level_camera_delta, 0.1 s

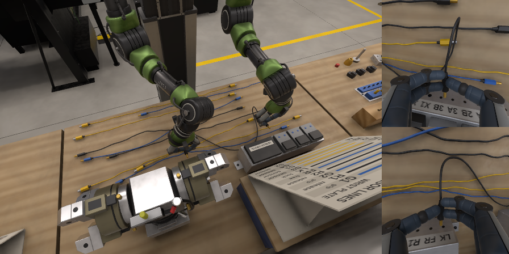R -23 629 314, 12 99 11, 91 -16 39, 1, tips 0 -17 127, 12 1 131, -12 2 132. L 302 626 433, -15 99 -3, 94 15 32, 2, tips 0 9 127, 12 -9 131, -12 -10 131. Base. Camera 691, -1 84 55, 100 1 0

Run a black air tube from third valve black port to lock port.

R510522486499493500499t500509496i500489492m500488491 L495522481499507500498t500492496i500510493m500511492 B500500500
